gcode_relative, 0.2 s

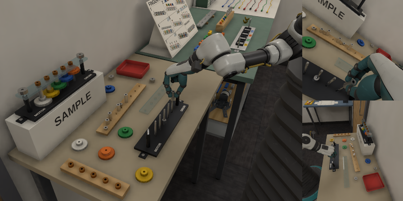R 319 -385 96, 7 0 -100, 71 -70 5, 3, tips 14 37 124, 24 54 126, 5 55 125, -10 43 56, -22 42 51. Base. Camera 605 302 608, -23 -77 -59, -96 28 0

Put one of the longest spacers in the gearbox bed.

G91 G1 X-0.6 Y-0.3 Z-4.5 A0.0 B0.0 C0.0 S0.0
M100 (thumb) 0.0 -2.5 1.0
M100 (index) 0.5 1.5 1.6
M100 (middle) 0.0 1.0 0.5
